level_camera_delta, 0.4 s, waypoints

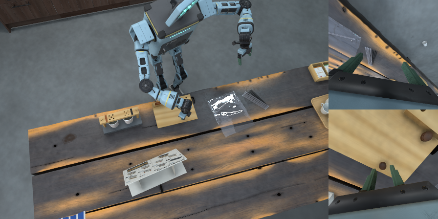R 154 1929 786, -1 100 1, 55 -1 83, 38. L 617 1745 1183, 24 94 -24, 71 1 71, 110. Base. Camera 2741, 0 92 40, 100 0 0

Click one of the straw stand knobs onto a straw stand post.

R499529499500500500500 L500500500 B500500500
